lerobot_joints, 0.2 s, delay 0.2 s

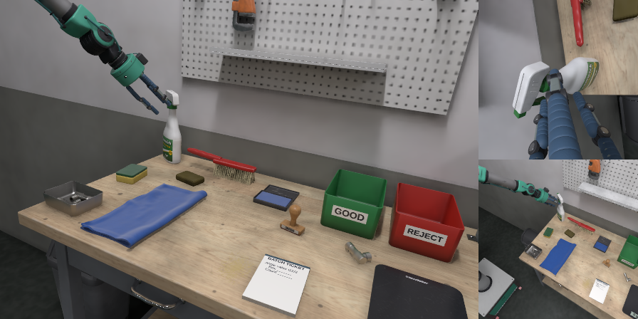R joints -62 20 44 66 -33 7 67, 506 865 225, 38 59 -71, 53 -77 -35, 52. Torso joints 239. Camera 1276 -103 468, -39 86 -34, 90 44 8
{"j1.pos": -62.3, "j2.pos": 19.5, "j3.pos": 44.2, "j4.pos": 66.2, "j5.pos": -33.4, "j6.pos": 6.6, "j7.pos": 67.0, "grip.pos": 40, "t1.pos": 239.0}

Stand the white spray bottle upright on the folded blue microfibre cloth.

{"j1.pos": -62.2, "j2.pos": 24.1, "j3.pos": 44.4, "j4.pos": 61.1, "j5.pos": -34.0, "j6.pos": 6.7, "j7.pos": 67.5, "grip.pos": 40, "t1.pos": 239.0}
